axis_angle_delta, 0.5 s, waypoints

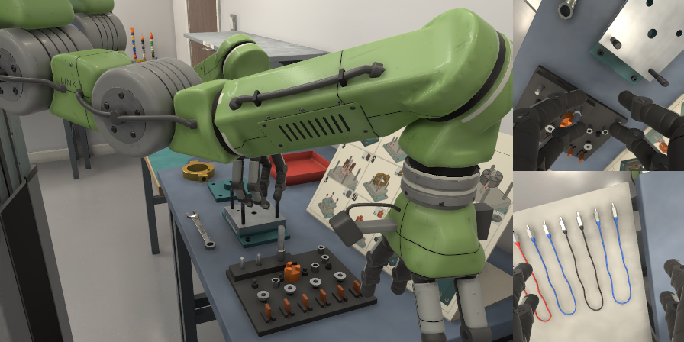R 481 -479 170, 0 0 -100, 0 100 0, 126, tips 18 -74 147, 18 74 147, -18 74 147, -18 -74 147. L 398 -52 120, 12 -9 -99, 68 74 2, 30, tips 18 27 146, 18 -20 146, -18 -20 146, -18 20 146. Base. Camera 283 -794 481, 13 92 -38, 99 -14 -1

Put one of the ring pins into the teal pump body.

right position: 0.0 0.0 0.0; rotation: -0.85 -0.51 -0.12 0.2; index: 0.0 0.0 0.0; ring: 0.0 0.0 0.0
left position: -3.8 -9.8 -4.7; rotation: -0.01 0.17 -0.99 5.2; gripper: 2.7; thumb: 0.0 -0.5 0.0; index: 0.0 -0.2 0.1; middle: 0.0 -0.2 0.1; ring: 0.0 0.2 0.1
base: 0.0 0.0 0.0
